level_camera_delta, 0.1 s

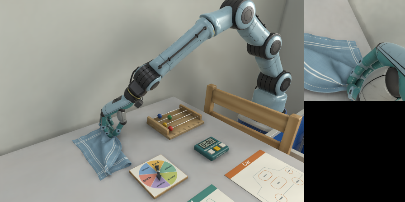R -143 512 741, -3 100 0, -100 -3 3, 0, tips 20 54 142, 25 68 147, 5 70 147, -15 71 145, -33 73 130. Camera 1267, 0 45 89, 100 -1 0

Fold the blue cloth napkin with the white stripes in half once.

R497504500500500499500t501512496i499489497m500497500r500497500l500497500
